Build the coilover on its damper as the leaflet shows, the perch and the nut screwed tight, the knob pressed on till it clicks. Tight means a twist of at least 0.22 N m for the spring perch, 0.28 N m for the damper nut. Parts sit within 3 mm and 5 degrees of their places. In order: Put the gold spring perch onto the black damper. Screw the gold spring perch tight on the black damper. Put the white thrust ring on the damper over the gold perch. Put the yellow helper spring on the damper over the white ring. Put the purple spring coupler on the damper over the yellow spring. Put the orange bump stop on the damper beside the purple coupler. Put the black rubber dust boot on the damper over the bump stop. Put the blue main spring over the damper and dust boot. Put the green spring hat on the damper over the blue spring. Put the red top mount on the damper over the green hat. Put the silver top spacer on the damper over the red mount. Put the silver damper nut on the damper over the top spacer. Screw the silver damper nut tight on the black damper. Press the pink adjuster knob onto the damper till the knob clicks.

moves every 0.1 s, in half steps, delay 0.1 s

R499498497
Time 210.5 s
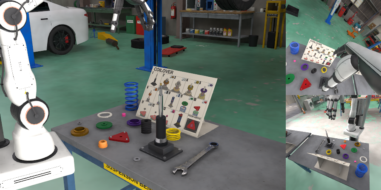C516 R483529613500600500588500548136t521485675i530648677m506649678r482650673l460647646e383508535

Ri499500500m500497500
Ri497500500m500473498r500485502l500497502
R500500500i494500500m501438479r501441491l502469509
Ri493500499m502426446r502418458l509424494
Rm503449441r503434425l510416453
Rm502480461r502473443l505453435
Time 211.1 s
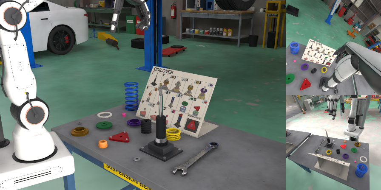C516 R483529613500600500588500548108t521484675i524647677m507581651r483584658l464604654e383508535

Rm501496486r501495474l502490452
Rm500499491r501500496l500501485
Ri500501500r501500493l501500494
R492512498502492501500t500506501i500496500r500501494
R479534498505482503500t500511501i500490500
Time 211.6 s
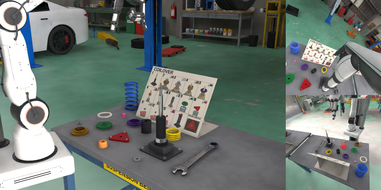C516 R483529613500600500588500548097t521484675i522643678m509562607r486557598l470555588e383508535

R464562499506468505500t500513501i500488500
R451586503510456507500t500513500i500489500
R442602508511450510500t500512500i500488500
R439602509510448512500t500512500i500495500
R439602509509446514500t500505500i500496500
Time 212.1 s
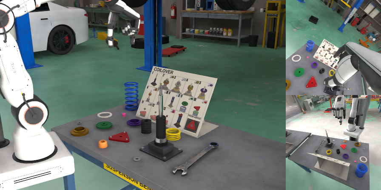C516 R473547614494600505568501574068t522504677i522625678m509561606r486557594l470555585e374510530

R440604507509446514500t500504500
R439604509508448515500t500507500i500491500m500500498r500500498l500500499
R441600509505448516500t500502500i500499500m500500499r500500499l500501500
R441600509504448518500l500500501
R441604509501446519500r500500501l500500501
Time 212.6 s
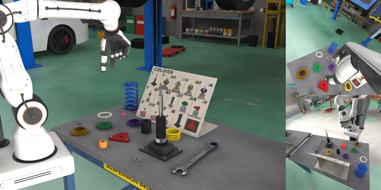C516 R455575617480598504524501597054t522514677i522617678m509562605r486557593l470556584e375510532

R440606511500446518500
R437608512498446517500
R439604513498448517500
R438602510496448516500
R436604509494448515500
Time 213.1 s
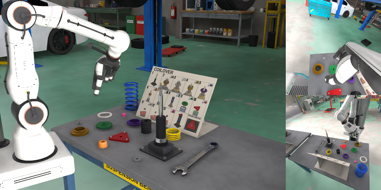C516 R438603619467594489474502596058t522512677i522621678m509561605r486557594l469556585e392508542

R435604511494446515500
R437604512493448512500
R442598512492452511500
R452580509494460508500
R465556506497472505500
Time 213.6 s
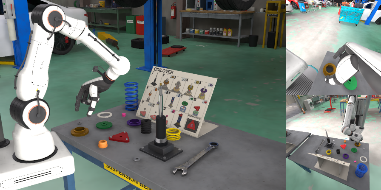C516 R422630621467588466431502572058t522512677i522621678m509561605r486557594l469556585e411514563

R481526501499488502500
hold
R499498497502500501500
R501498498
hold
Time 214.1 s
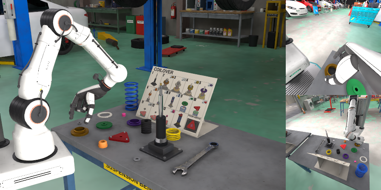C516 R417638622470586460422502562058t522512677i522621678m509561605r486557594l469556585e415518570

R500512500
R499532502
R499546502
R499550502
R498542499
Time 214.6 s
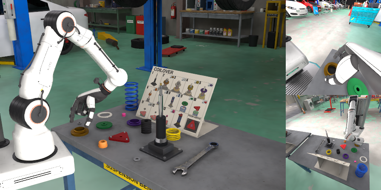C516 R417645623470586459422502562058t522512677i522621678m509561605r486557594l469556585e417520574

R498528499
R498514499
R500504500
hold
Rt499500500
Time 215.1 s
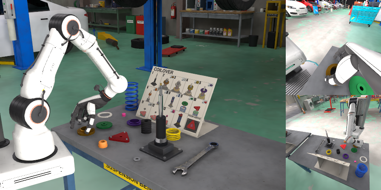C516 R417652623470586460422502562058t522512677i522621678m509561605r486557594l469556585e420523577

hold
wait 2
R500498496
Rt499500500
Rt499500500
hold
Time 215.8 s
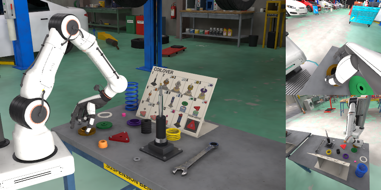C516 R417652623470587460422502562058t521512677i522621678m509561605r486557594l469556585e420523577

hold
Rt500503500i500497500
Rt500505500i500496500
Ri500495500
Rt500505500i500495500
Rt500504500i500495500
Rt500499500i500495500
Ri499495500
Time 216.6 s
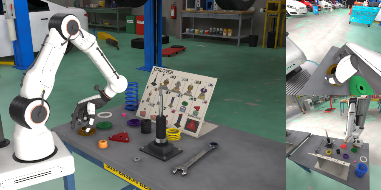C516 R417652623470586460422502562049t522517677i522613678m509561605r486557594l469556585e420523577

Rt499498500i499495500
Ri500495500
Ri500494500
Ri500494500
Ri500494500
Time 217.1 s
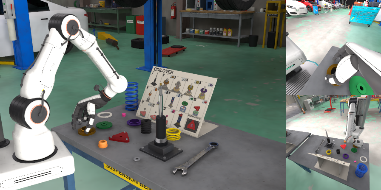C516 R417652623470586460422502562046t522516677i521605678m509561605r486557594l469556585e420523577

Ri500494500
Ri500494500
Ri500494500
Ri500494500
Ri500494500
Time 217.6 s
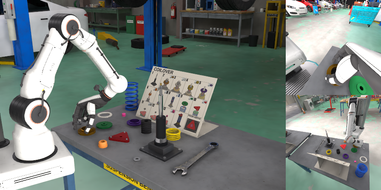C516 R417652623470586460422502562042t522516677i522597679m509561605r486557594l469556585e420523577

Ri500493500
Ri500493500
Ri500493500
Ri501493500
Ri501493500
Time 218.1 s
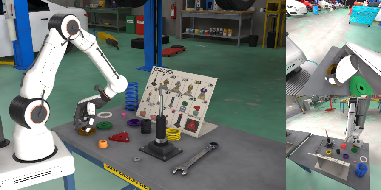C516 R417652623470586460422502562037t522516677i522586679m509561605r486557594l469556585e420523577

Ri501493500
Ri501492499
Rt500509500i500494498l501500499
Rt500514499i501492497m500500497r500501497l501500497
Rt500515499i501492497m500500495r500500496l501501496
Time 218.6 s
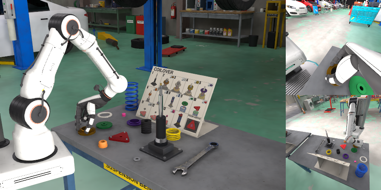C516 R417652623470586460422502562030t522517677i523576678m509561605r486557594l470556585e420523577

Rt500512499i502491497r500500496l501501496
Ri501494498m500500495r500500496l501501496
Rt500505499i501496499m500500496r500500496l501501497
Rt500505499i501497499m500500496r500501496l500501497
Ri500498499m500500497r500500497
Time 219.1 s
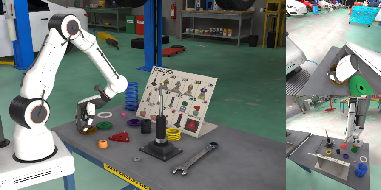C516 R417652623470587460422502562010t522533676i525566675m509562597r486557587l470557579e420523577

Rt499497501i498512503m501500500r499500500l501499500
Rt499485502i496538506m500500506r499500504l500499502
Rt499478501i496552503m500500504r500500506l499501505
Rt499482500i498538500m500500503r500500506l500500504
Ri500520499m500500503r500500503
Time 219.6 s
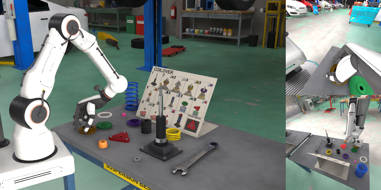C516 R417652623470586460422502562039t522521677i522601680m509562600r486557589l469557580e420523577

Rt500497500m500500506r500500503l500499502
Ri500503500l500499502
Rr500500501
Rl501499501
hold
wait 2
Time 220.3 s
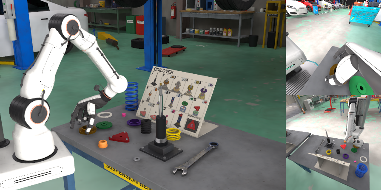C516 R417652623470586460422502562059t521512677i521621678m509562606r486557594l470556584e420523577

hold
R499496497
R498480499
R498464499
R500452500
R501448498
R501454498
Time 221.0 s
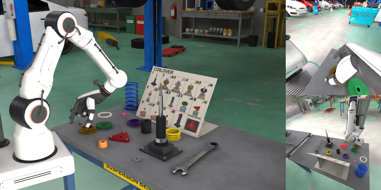C516 R417644623470587460422502562059t521512677i521621678m509562606r486557594l470556584e417520574

R499466497
R499482497
hold
hold
hold
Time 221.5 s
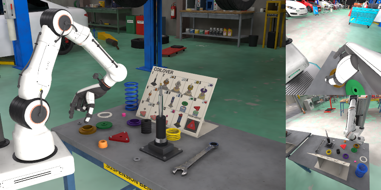C516 R417638623470587460422502562059t521512677i521621678m509562606r486557594l470556584e414518570

R511500506500490500500
R524502515500480500500
R534502522500472500500
R535500523500470500500
R529498518498476499500
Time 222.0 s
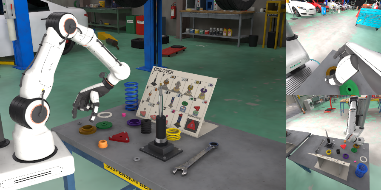C516 R423638627477587456413501549059t521512677i521621678m509562606r486557594l470556584e418521576

R518500509498484499500
R508500502
R501498498500498500500
hold
hold
R499520497
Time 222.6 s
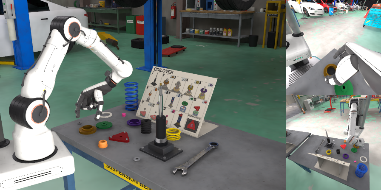C516 R426638629481586453408502540059t521512677i521621678m509562606r486557594l470556584e420525581

R499542497
R497550496
R499546497
R499536497
R501524498
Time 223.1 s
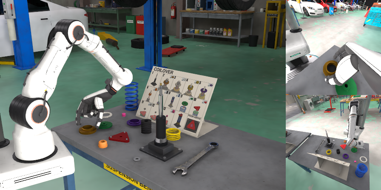C516 R426649629481586453408502540059t521512677i521621678m509562606r486557594l470556584e423529585

R501510498
hold
hold
R499498497
Rt500503500i500499500
Rt500505500i500496500
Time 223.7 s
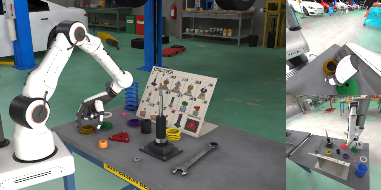C516 R426652629481586453408502540058t521512677i521621678m509562606r486557594l470556584e424530587

Rt500505500
Rt500504500i500496500
Rt500504500i500496500
Rt500504500i500496500
Rt500504500i500501500
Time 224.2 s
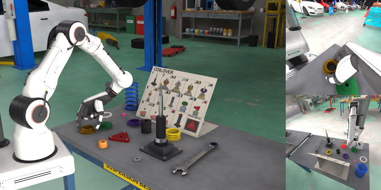C516 R426652629481586453408502540049t521519677i521616678m509562606r486557594l470556584e424530587

Rt500504500
Rt500504500
Rt500504500
Rt500504500
hold
Rt499504500
hold
Rt499503500
Rt500504500
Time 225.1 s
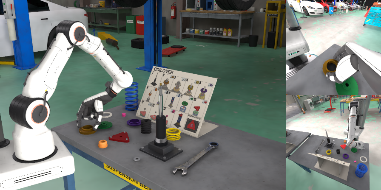C516 R426652629481586453408502540042t522527677i521618678m509562606r486557594l470556584e424530587

hold
Rt500503499i500497499m500500499
Rt500509498i501489499m500500496r500501497l501500497
Rt500516497i501483499m500499495r500500496l501501496
Rt501517497i501484499m500500495r500500496
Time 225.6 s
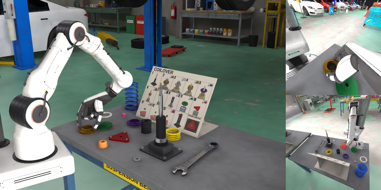C516 R426652629481586453408502540037t522530676i522613678m509562603r486557592l470556582e424530587

Rm500500495r500500496l501501496
Rm500500496r500500496
Rm500500496r500501496l500501497
Rm500500496r500501496l500501497
Rm500500496r500501496l500501497
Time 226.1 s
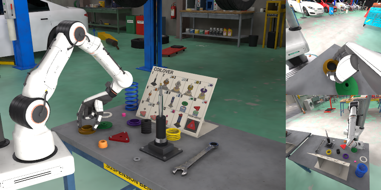C516 R426651629481586453408502540036t521530676i522612678m509561595r486558586l470558577e424530587

Rm500500496r499501496l500501497
R499498497
R499486497m500502498r499502498l500501498
R500470496
R505444491500504500500
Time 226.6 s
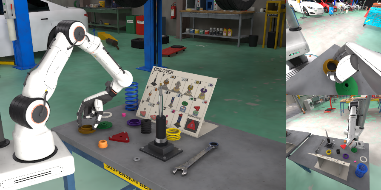C516 R426650629481586453408502540037t521530676i522613678m509563590r485559581l469559573e424530586

R514420487500510500500m500501499r500502498
R532400478500520500500
R548390469500528500500
R558386463499532502500
R558390463497534501500
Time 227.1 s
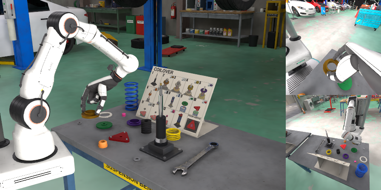C516 R434626624474587459417501555037t521530676i522613678m509564589r486561579l469559572e420521573

R557390460497532501500
R559386457497532501500
R558388458497532501500
R560390459497532501500
R562398456496532503500
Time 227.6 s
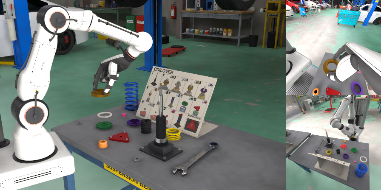C516 R449596614462587469438501578037t521530676i522613678m509564589r486561579l469559572e415514557

R565402450496532503500
R570410449497532501500
R579412444497532501500
R589426438497532501500
R596442433497532501500
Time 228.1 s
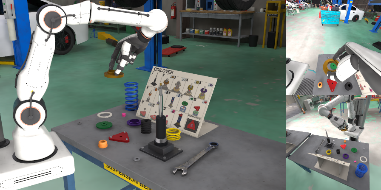C516 R468571601454587482465501594037t521530676i522613678m509564589r486561579l469559572e415513549

R598464430497534501500
R604480424497534501500
R602498423498532499500
R602510423498532499500
R601518424498534499500
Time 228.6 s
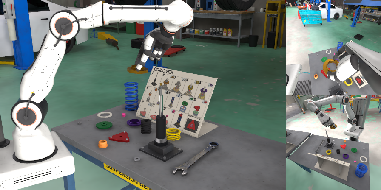C516 R495564582450586497496501600037t521530676i522613678m509564589r486561579l469559572e429518544

R591524430498530499500
R572522445499524497500
R550516461499516497500
R525506482499508497500
R507502495
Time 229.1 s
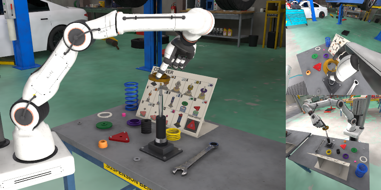C516 R515569568450586508519502598037t521530676i522613678m509564589r486561579l469559572e442526536

hold
hold
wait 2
R497498501
R496498503
hold
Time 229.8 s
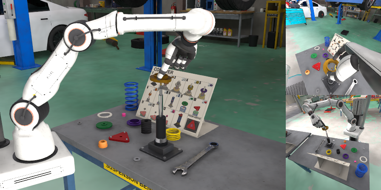C516 R515570568450586508519502598037t521530676i522613678m509564589r486561579l469559572e443526536

hold
hold
R500520500
R502546501
R501572503
R496588503
